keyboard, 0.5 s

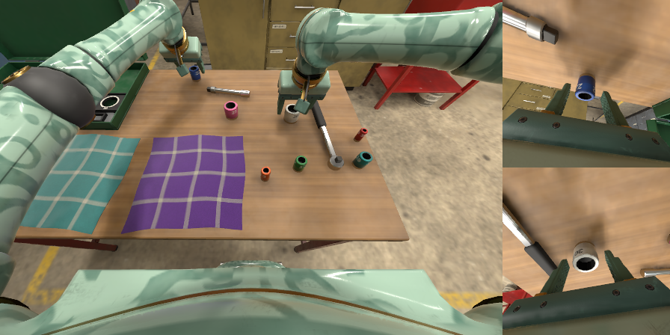R 122 343 392, 0 97 26, -100 0 0, 67. L -206 342 595, 0 87 50, -100 0 0, 57. Base. Head 0 60. Camera 383, 0 87 50, 100 0 0

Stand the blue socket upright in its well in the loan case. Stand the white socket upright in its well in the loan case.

R> x50 L> f1 x57
